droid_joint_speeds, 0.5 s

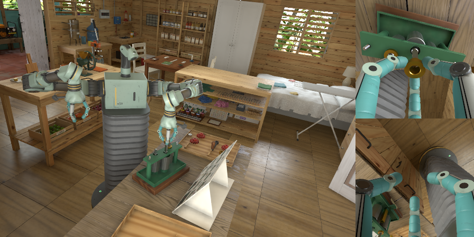R joints 115 54 -83 110 -121 142 23, 410 -284 328, 0 0 -100, -96 29 0, 46, tips 0 -31 147, 27 16 147, -27 15 146. L joints 112 29 -104 82 -106 109 2, 555 170 243, 0 0 -100, 97 -24 0, 27, tips 0 21 146, 18 -10 146, -19 -11 146. Torso joints 426. Base. Camera 1612 -158 910, -85 30 -43, 28 95 10

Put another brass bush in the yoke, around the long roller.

[0.00, 0.00, 0.00, 0.00, 0.00, 0.00, 0.00, 0.68, 0.000, 0.000, 0.000, 0.000, 0.000, 0.000, 0.000, 0.000, 0.000, -0.05, 0.01, 0.00, 0.03, -0.02, -0.05, 0.04, 0.91, 0.000, 0.000, 0.000, 0.000, 0.000, 0.000, 0.000, 0.000, 0.000, 0.000, 0.000, 0.000, 0.000]
